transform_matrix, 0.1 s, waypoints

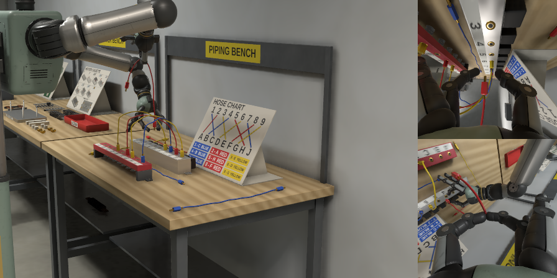R 537 107 432, 18 68 -71, 18 69 70, 0, tips 0 -11 129, 23 89 140, 0 4 131, -23 78 145. L 593 125 137, -8 -64 -76, 99 -12 0, 28, tips 0 23 145, 23 -102 129, 0 -22 147, -23 -102 129. Base. Camera -490 -2064 608, 52 83 -21, 85 -53 0
right matrix: -0.966 0.182 0.182 0.537 0.257 0.689 0.678 0.107 -0.002 0.702 -0.712 0.432; gripper: 0.000; thumb: 0.000 -0.011 0.129; index: 0.023 0.089 0.140; middle: 0.000 0.004 0.131; ring: -0.023 0.078 0.145
left matrix: 0.094 0.992 -0.080 0.593 0.759 -0.123 -0.640 0.125 -0.645 -0.001 -0.764 0.137; gripper: 0.028; thumb: 0.000 0.023 0.145; index: 0.023 -0.102 0.129; middle: 0.000 -0.022 0.147; ring: -0.023 -0.102 0.129
base: 0.000 0.000 0.000

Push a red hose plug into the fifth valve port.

right matrix: -0.946 0.220 0.238 0.541 0.324 0.636 0.700 0.102 0.002 0.739 -0.673 0.399; thumb: 0.000 -0.007 0.127; middle: 0.000 -0.002 0.127
left matrix: 0.093 0.992 -0.080 0.593 0.759 -0.123 -0.640 0.126 -0.645 -0.001 -0.764 0.137; gripper: 0.027; thumb: 0.000 0.024 0.145; ring: -0.023 -0.102 0.130
